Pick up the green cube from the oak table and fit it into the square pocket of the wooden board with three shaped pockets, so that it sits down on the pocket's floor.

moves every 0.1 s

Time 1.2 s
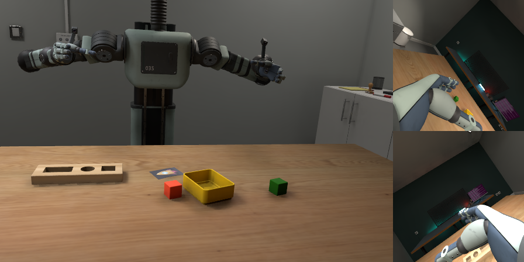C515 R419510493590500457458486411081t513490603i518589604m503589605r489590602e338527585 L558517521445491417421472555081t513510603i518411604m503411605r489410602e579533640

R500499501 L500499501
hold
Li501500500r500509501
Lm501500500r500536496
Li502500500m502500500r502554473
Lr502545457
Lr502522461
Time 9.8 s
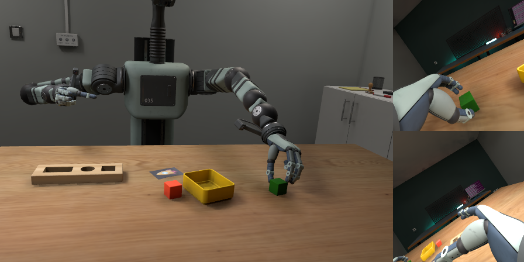C515 R419543492590500457457486411081t513489603i520589604m505589605r491534556e338560585 L556574432486585450446536576047t513490605i520431606m505431605r491466556e539530545

L500505500
L500504501t500501500
L501503501
hold
hold
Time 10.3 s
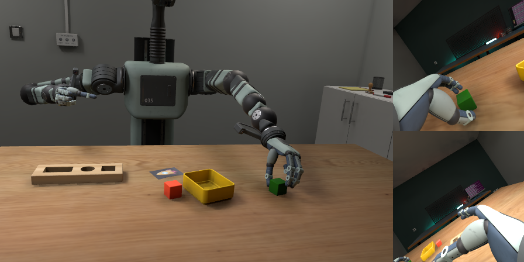C515 R419543493590500457457486411081t513489603i520589604m505589605r491534556e338560585 L555576431486585450446536576049t513492605i520430606m505430605r491466556e538533544

L500499502
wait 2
L500501501500500501500t500496500i500503500m500503500
L499502501t500493500i500506500m500507500
L499503502t500490500i500510500m500510500
Lt500489500i500511500m500511500
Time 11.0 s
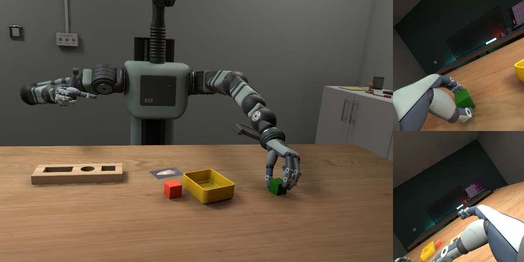C515 R419543493590500457457486411081t513489603i520589604m505589605r491534556e338560585 L555577431486585450445536576034t513484605i520438606m505438605r491466556e537534544

Lt500489500i500509500m500510500
Lt499500500i500506500m500505500
Lt500497499i500503499m500501499
L500499502t501489497i499506498m500503498r500500498
L500495502t502481494i499507497m500506497
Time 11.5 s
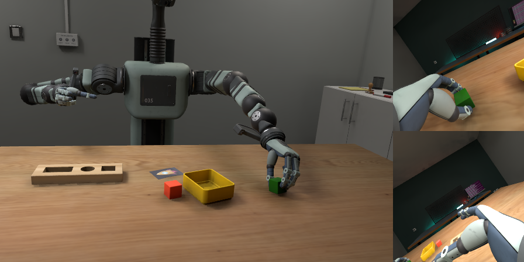C515 R419543493590500457457486411081t513489603i520589604m505589605r491534556e338560585 L555577431486585450445536576027t513482604i520442605m505442605r491466555e537534544

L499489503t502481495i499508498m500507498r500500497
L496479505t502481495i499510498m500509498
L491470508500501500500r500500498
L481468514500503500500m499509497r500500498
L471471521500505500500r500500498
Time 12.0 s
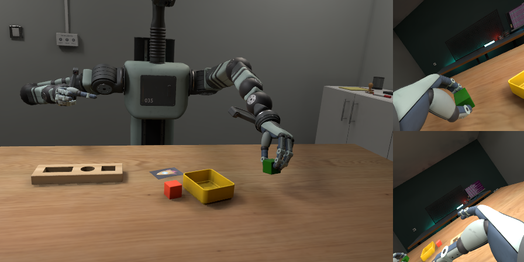C515 R419543493590500457457486411081t513489603i520589604m505589605r491534556e338560585 L549565435484585450447536577026t513481604i520443606m505443605r492466551e540522547

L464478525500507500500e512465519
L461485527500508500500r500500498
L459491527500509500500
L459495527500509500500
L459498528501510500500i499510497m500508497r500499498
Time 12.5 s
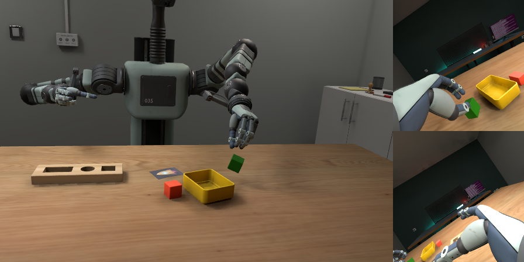C515 R419543493590500457457486411081t513489603i520589604m505589605r491534556e338560585 L528560448478585453459536584008t514469602i519449604m505448603r492466549e544506557

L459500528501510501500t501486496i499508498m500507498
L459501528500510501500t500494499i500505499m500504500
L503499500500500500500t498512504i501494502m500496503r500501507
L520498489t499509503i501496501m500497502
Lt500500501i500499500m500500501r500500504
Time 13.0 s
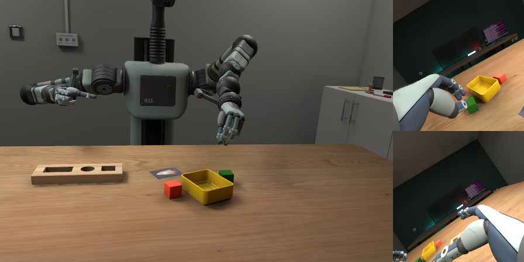C515 R419543492590500457457486411081t513489603i520589604m505589605r491534556e338560585 L522560452475585454464535586009t513470603i520449604m505449604r492466554e545503560

Lt501487496i499506498m500506497r500499498
Lr500500498
Lt499509503i501496502m500496502r500501502
L503500497501500500500t499517504i501491502m500490503r500501504
L505501492502501500500t499519504i501488502m500487503r500500503
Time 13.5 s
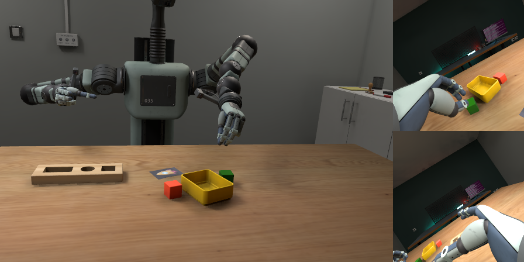C515 R419543493590500457457486411081t513489603i520589604m505589605r491534556e338560585 L522560451475586455464535587013t513472604i520447605m505447605r492467555e545503559

L508502484505503500500t500515501i500488501m500488501
L511503476508505500500t500513500i500488500m500488500
L512510474511507500500t500513500i500488500m500488500
L510519477512507500500t500510500i500491500
L505524485509506500500
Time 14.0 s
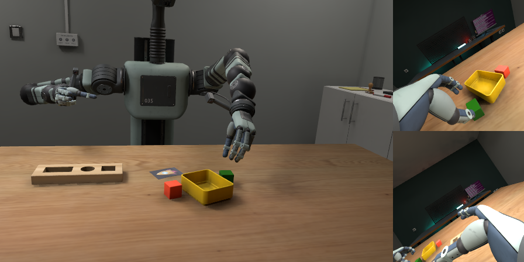C515 R419543492590500457457486411081t513489603i520589604m505589605r491534556e338560585 L527566440471592473474519595048t513491605i520430606m505430605r492466555e537514549

L500525492505504500500
L500521498502502500500
L500514500
L500508501
L499505501
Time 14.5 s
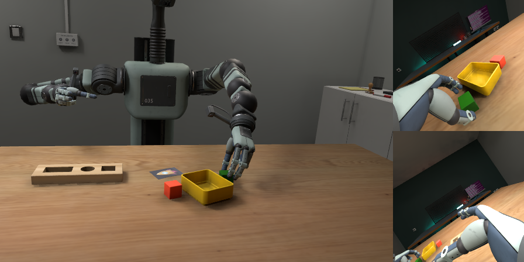C515 R419543493590500457457486411081t513489603i520589604m505589605r491534556e338560585 L526575439471593477476516596051t513492605i520429606m505429605r492466555e534523545

L500502501
L500501501
hold
hold
hold
L500502501500502501500t500497500i500501500m500503500
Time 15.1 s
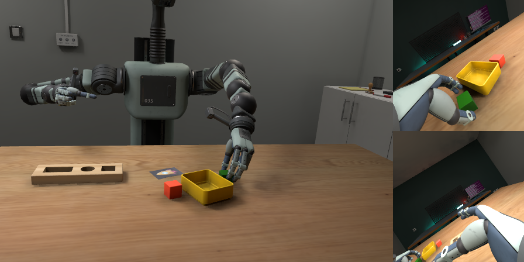C515 R419543493590500457457486411081t513489603i520589604m505589605r491534556e338560585 L526575438471593477476516596051t513492605i520429606m505429605r492466555e534524545

L500504501500504501500t500493500i500505500m500506500
L500504501500504501500t500490500i500508500m500509500
L501502502t500489500i500510500m500511500
L500500502500501500500t500489500i500511500m500511500
L500500502t500491500i500506500m500506500
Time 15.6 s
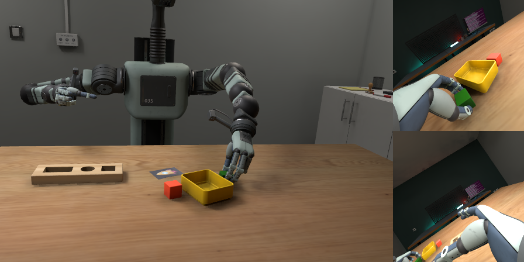C515 R419543493590500457457486411081t513489603i520589604m505589605r491534556e338560585 L526577438469593479481516597028t513481605i520440606m505441606r492466555e534526544

Lt500501500i500507500m500500499
L501498502t500495498i499503499m500503498
L501494502t501488496i499507498m500507497r500500498
L500488502t502480494i499508497m500510497
L498477504t502480494i499509497r500500497
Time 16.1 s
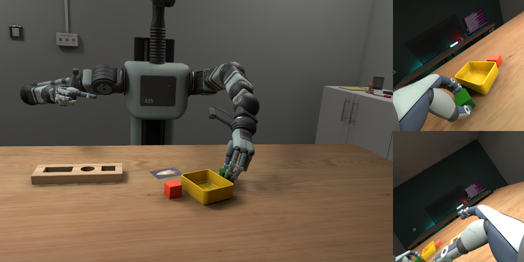C515 R419543492590500457457486411081t513489603i520589604m505589605r491534556e338560585 L526575438469593479481515597025t513481604i520442605m505443605r492466554e534525545

L494467508500501500500
L484464517500502500500t501481495r500500498
L474468527500502500500r500500498
L466478534500503500500r500500498
L462489537500503500500
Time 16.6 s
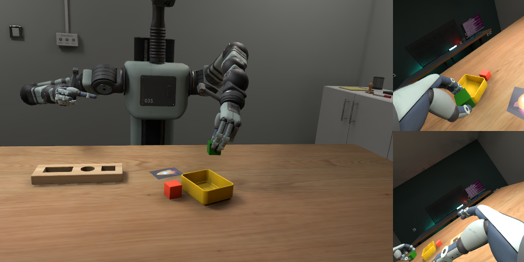C515 R419543493590500457457486411081t513489603i520589604m505589605r491534556e338560585 L515560448468593480484516597025t513480604i520442605m505443605r492466551e536507552

L460498538500503500500t502481495r500500498
L460504539500504500500e504481515
L461510538501504500500e503488511
L463514537501503500500r500499498
L468519531
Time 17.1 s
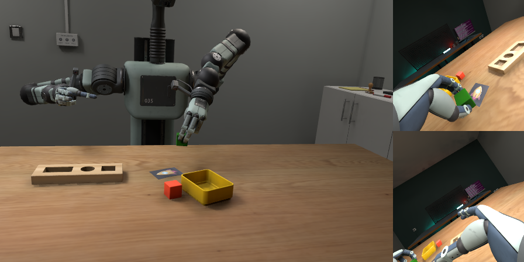C515 R419543493590500457458486411081t513489603i520589604m505589605r491534556e338560585 L495563467467593482489516598025t513480604i520442605m505443605r492466549e538497560

L476523524500502500500
L486521514
L494516507r500499499
L499511503
L501508502
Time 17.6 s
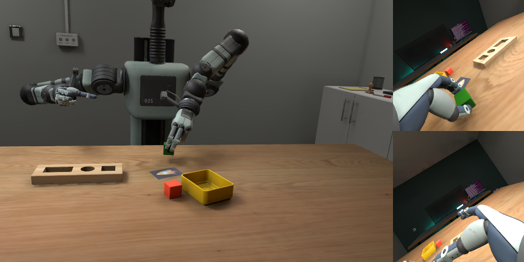C515 R419543492590500457457486411081t513489603i520589604m505589605r491534556e338560585 L487573474467593482491516598025t513480604i520442605m505443605r492464547e536498559

L501505501
L501503501
L501502501
L501501501
hold
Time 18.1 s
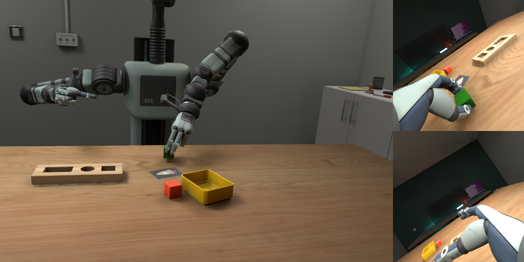C515 R419543493590500457457486411081t513489603i520589604m505589605r491534556e338560585 L488575474467593482491515598025t513480604i520442605m505443605r492464547e536499558

hold
L500501501501500500500
L500503500503500500500
L501504500504500500500
L501504501503500500500
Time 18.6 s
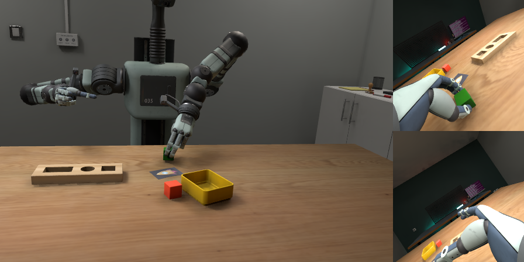C515 R419543493590500457457486411081t513489603i520589604m505589605r491534556e338560585 L488576473467593486491511599025t513480604i520442605m505443605r492464547e536500557

L501504501502500500500
L500504501
L500504501
L501505501
L501499501
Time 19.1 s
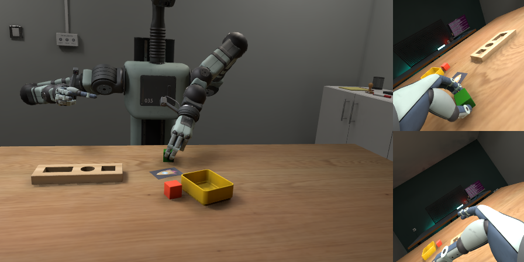C515 R419543493590500457457486411081t513489603i520589604m505589605r491534556e338560585 L488577473467594487491511599025t513480604i520443605m505443605r492464547e535501556

hold
hold
hold
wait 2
Rt500503501i500495501m500497500 Lt501488497i499505499m500506498
Rt500506501i500491501m500494500 L501500502t500498500i500501500m500501500
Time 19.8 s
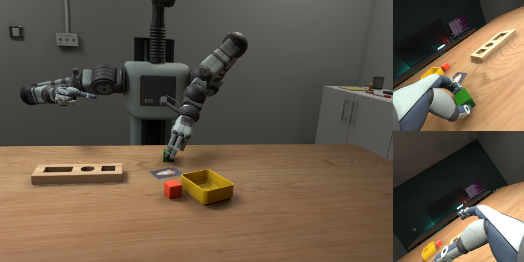C515 R419543493590500457457486411081t513491604i520586605m505588605r491534556e338560585 L488577473467594488491510599025t513480604i520442605m506443605r492464547e535501556

Rt500509501i500489501m500491500 Lt500501500i500499500m500499500
R502499501t500510500i500490500m500489500 L500499501
R507498499500499502500t500507500i500496500m500490500 L500498501t500501500i500499500m500499500
R514497497501499505500t500504500i500497500m500495500 L500496501i500499500m500499500
R525496494503498510500t500502500m500499500 L501491501500499500500t500504500i500496500m500496500
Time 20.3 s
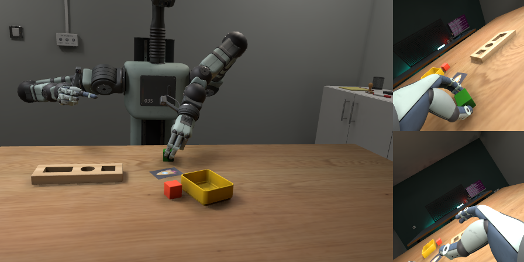C515 R423542491591505458459485410061t513502604i520575605m505575605r491534556e338557581 L487577474467594488491510599030t513483605i520440605m506440605r492464547e535500557

R534495491504497514500t500513500i500493500m500495500r500500499 L502485502t500507500i500492500m500492500r500501504
R537494490504496517500t500502500i500499500m500499500r501500500 L505474504500498500500t500509500i500490500m500490500
R535495490505495518500t500509500i500497500m500495500 L510464507500498500500t500510500i500489500m500489500r500500506
R533495491505495519500t500496500i500502500m500501500 L519456511499497500500t500509500i500491500m500491500r500501505
R532495492505496519500i500502500 L529456516499497500500r500501504
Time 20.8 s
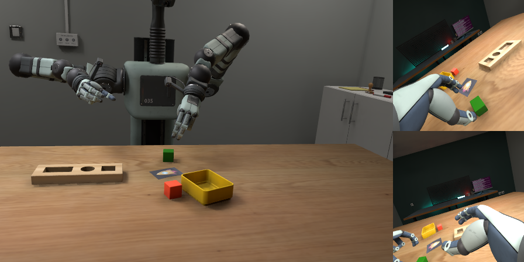C515 R441541486587536467472482406051t513508605i520572606m505572605r492534556e343530561 L493560476468594485487511599056t513495605i520426605m506426606r492466553e537493564

R532495492505496518500r499500500 L538461519500497500500r500501503
R532497492505495518500 L543468521500497500500
R531499492505495519500 L547474522500496500500
R531500492505495519500 L549479523500496500500
R531500492504496518500 L551483524501497500500
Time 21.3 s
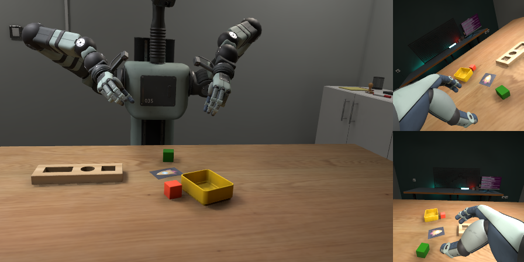C515 R456542481573565479486484402056t513505605i520574606m505574605r491534556e363503549 L516546487469594483481511597060t513497605i520425605m506425606r492466555e551486582

R532502492504496518500 L552487523501497500500e529505531
R532505492505495518500 L553489523500497499500e528508531
R532509492505495518500 L551491522500497499500
R531514492505496518500 L545493520500497500500
R530519493504496518500 L537495516500497500500
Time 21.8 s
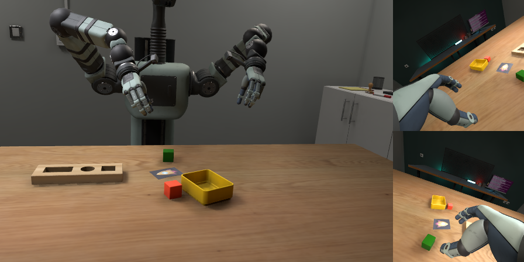C515 R472547477549587490498490401056t513505605i520574606m505574605r491534556e389491542 L542541498469593482475511596060t513497605i520425605m506425606r492466555e564490599

R525524494504496516500 L526497511
R518526496503496513500 L516498507
R509520498502498507500 L506499503
R503513500 L500498502500499500500
R499506500500500500500
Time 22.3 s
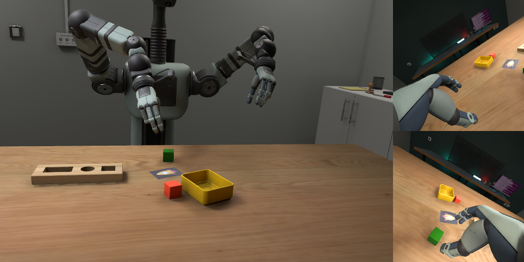C515 R479558475535594496504495400056t513505605i520574606m505574605r491534556e406491538 L548541500470594482474510596060t513497605i520425605m506425606r492466555e567492603

R499503501
hold
hold
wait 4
R498498501 L498499500
L497499500
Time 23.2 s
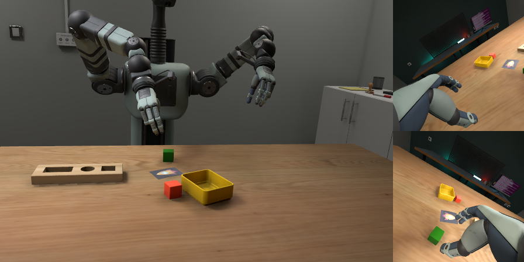C515 R479558475535594496504494400056t513505605i520574606m505574605r491534556e406491537 L548541500470594482474510596060t513497605i520425605m506425606r492466555e567492603

hold
hold
hold
R502503500
R505507499
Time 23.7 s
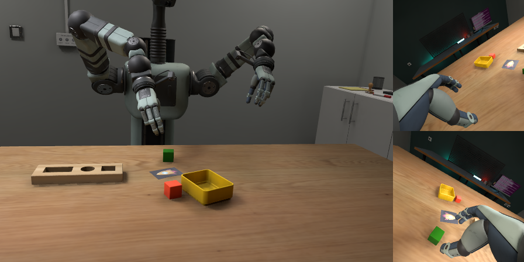C515 R480559475535594496504494400056t513505605i520574606m505574605r491534556e406492537 L548541500470594482474511596060t513497605i520425605m506425606r492466555e567492603

R509514497500499500500
R511520496500498500500
R510523497
R508521498499499500500
R505515500
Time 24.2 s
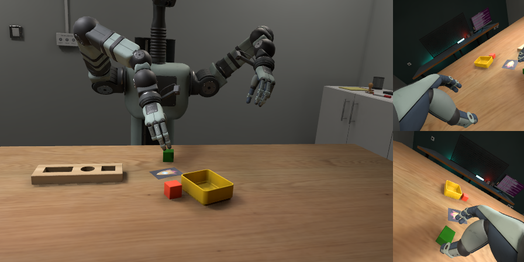C515 R485569473535594497506494400056t513505605i520574606m505574605r491534556e412496533 L548541500470594482474510596060t513497605i520425605m506425606r492466555e567492603

R502509501
R500506501
R499504501
R499502500
R499501501
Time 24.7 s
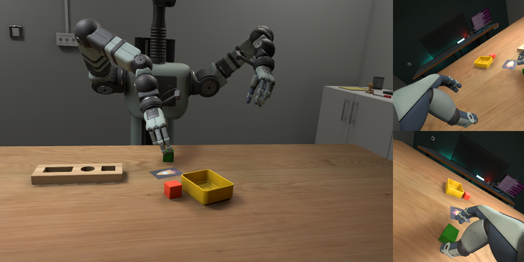C515 R485572473535594496506494400056t513505605i520574606m505574605r491534556e413498532 L548541500470594482474510596060t513497605i520425605m506425606r492466555e567492603

hold
hold
hold
R500503501t500503500i500498500m500496500e500506496
R500506501t500507500i500494500m500493500
R500506501501500500500t500510500i500491500m500490500
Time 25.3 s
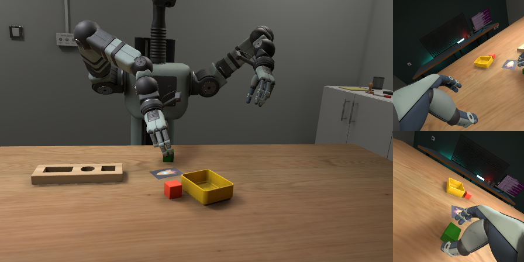C515 R486574474535594496506494400048t513509605i520570606m505569605r491534556e413500531 L548541500470594482474510596060t513497605i520425605m506425606r492466555e567492603

R500503500t500511500i500489500m500489500
R500501501t500511500i500489500m500489500
R499501501t500510500i500489500m500490500
Rt500506500i500494500m500495500
R498498500t500500499i500498499m500499499
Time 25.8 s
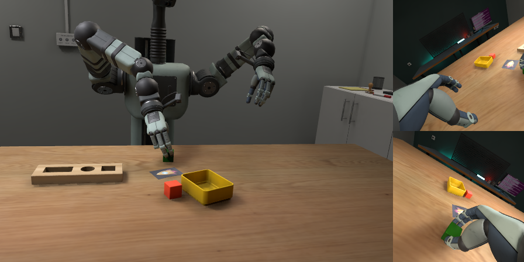C515 R486575474535594497506495400027t513519605i520558606m505558606r491534556e414500530 L548541500470594482474511596060t513497605i520425605m506425606r492466555e567492603

R499494501t500507498i500496499m500496498r500500499
R499489501t501515496i499493498m500493497r500500497
R498478500t502520495i499491498m500491497
R496469498
R493460494500499500500i499491498m499490497r500500498
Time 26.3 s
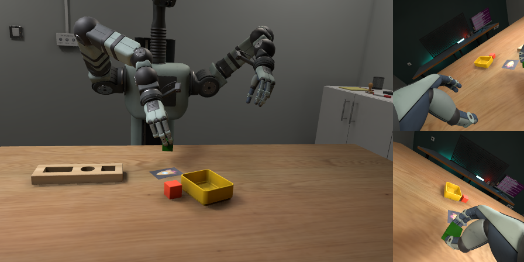C515 R485565473535594497506495400025t513520604i520557605m506557605r491534553e412497533 L548541500470594482474510596060t513497605i520425605m506425606r492466555e567492603

R488457490500497500500t501519495r500500498
R480461481500497499500r500500498
R472471473500497499500m500491497r500500498
R467484468500496500500
R465493466500496500500r500501498
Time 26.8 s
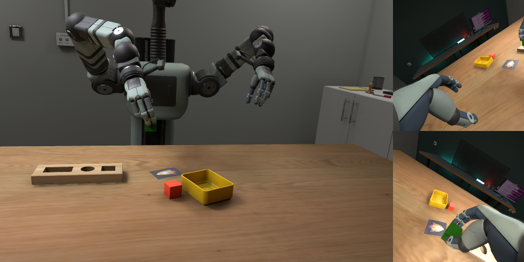C515 R473550460535594499512495401025t513520605i520557606m505557605r491534550e405494535 L548541500470594482474510596060t513497605i520425605m506425606r492466555e567492603

R464500465500496500500
R463505465500497500500
R465512467499497500500i499491497r500501498
R468517469499497499500
R473523474500498499500
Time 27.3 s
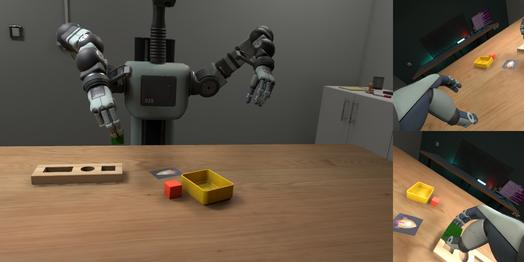C515 R455555442535593501518494402025t513520605i520557605m505557605r491535547e400502530 L548541500470594482474511596060t513497605i520425605m506425606r492466555e567492603

R479525481500499500500
R489521490
R495515497
R498510501
R499507501
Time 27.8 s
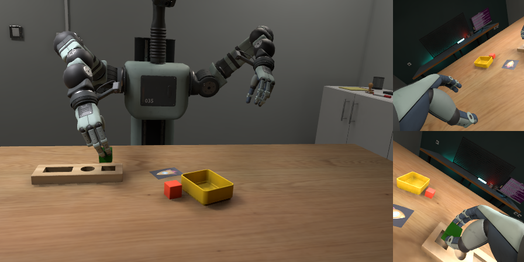C515 R451564438535594501519494402025t513520605i520557605m505557605r491536547e399509526 L548541500470594482474511596060t513497605i520425605m506425606r492466555e567492603

R500505501
R500504501
R500503502
hold
hold
hold
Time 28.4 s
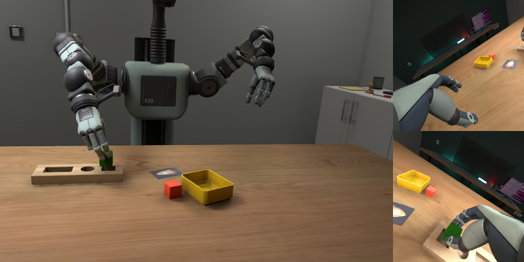C515 R451566439535594501519494402025t513520605i520557605m505557605r491536547e398510526 L548541500470594482474510596060t513497605i520425605m506425606r492466555e567492603

R500500501501499501500
R502502501502499502500t503519495r500501500
R504503502503499504500
R503504502
R502504502501499502500
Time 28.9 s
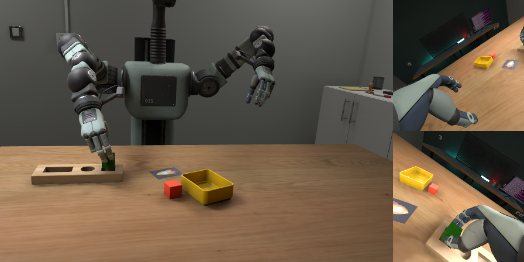C515 R453568439531595505520499402025t514519605i520557605m505557605r491536547e402510525 L548541500470594482474510596060t513497605i520425605m506425606r492466555e567492603

R500505502
R500504502
R499505501
R499505501
R499507501
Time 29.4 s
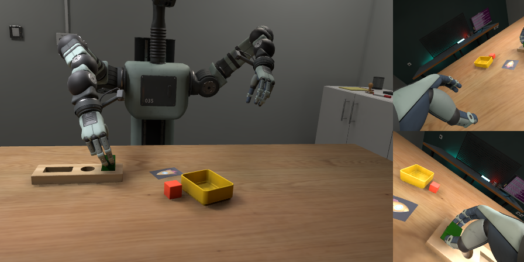C515 R453570439531595505521498402025t514520605i520557605m505557605r491536547e402511524 L548541500470594481474511596060t513497605i520425605m506425606r492466555e567492603

R499500501t500519495
hold
R500498501
hold
hold
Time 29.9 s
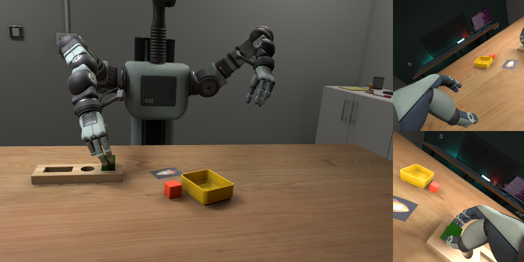C515 R453570439531595505521499402025t514520605i520557605m505557605r491536547e403511524 L548541500470594482474510596060t513497605i520425605m506425606r492466555e567492603

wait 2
R499501501
R499504502
R499506502
R499507502
R499509501
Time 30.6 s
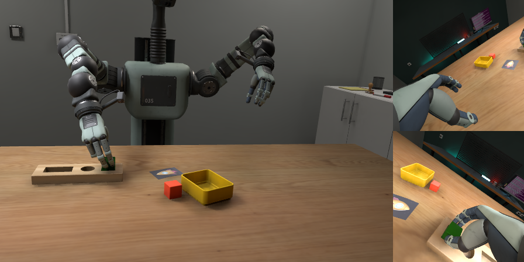C515 R453572439531595506521499402025t514520605i520557605m505557605r491536547e402511524 L548541500470594481474511596060t513497605i520425605m506425606r492466555e567492603

R499507500
R499504501
R499505502
hold
hold
R499505501t500514496i499493499m500493498
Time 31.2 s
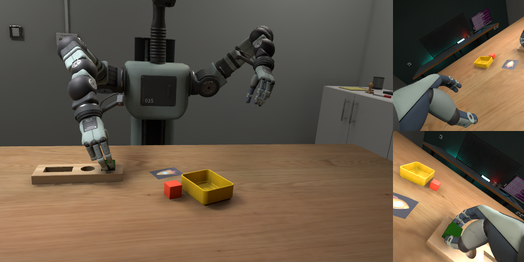C515 R453573439531595504521498402025t514519605i520557605m505557605r491536547e402512524 L548541500470594481474511596060t513497605i520425605m506425606r492466555e567492603

Rt500505499i500498500m500498500
R499505502t501500500i500501500m500501500
R499504502t501500500
R499503502t500501500i500502500m500502501
R499500502t499500500i500502500m500502501
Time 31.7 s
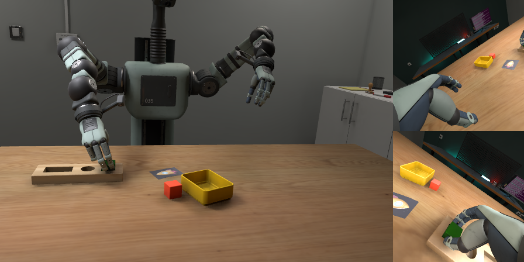C515 R453573439531595505521498402028t514517605i520558605m506557604r491536547e402512524 L548541500470594482474511596060t513497605i520425605m506425606r492466555e567492603

R499495502t499498500i500503500m500505501
R499488501t499495499i500507500m499510501r500499502
R499474502t499492499i500510500m499513500r500498505
R498462505t499490499i500512500m500512500r500498505
R496453513t500493500i500508500m500507500r500498505
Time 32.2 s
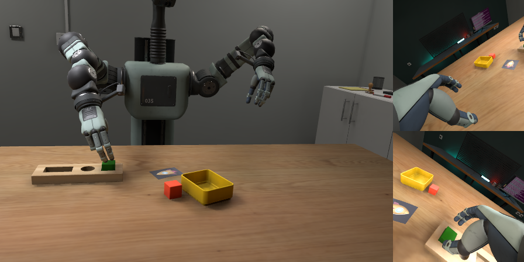C515 R453564439531595505521499402047t513510604i520569605m505570605r491535551e403508526 L548541500470594482474510596060t513497605i520425605m506425606r492466555e567492603

R494452521r500499504
R492460528
R491471529
R493484522r500500501
R496491513
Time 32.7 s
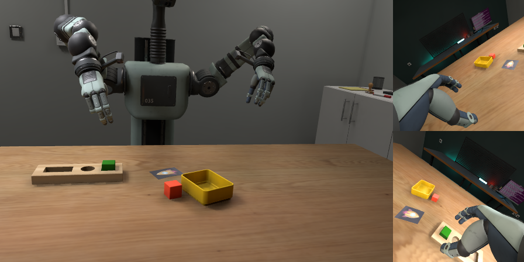C515 R449546451531595505521498402055t513505604i520573605m505573605r491534555e395495536 L548541500470594481474511596060t513497605i520425605m506425606r492466555e567492603

R498496507
hold
R499499502
hold
hold
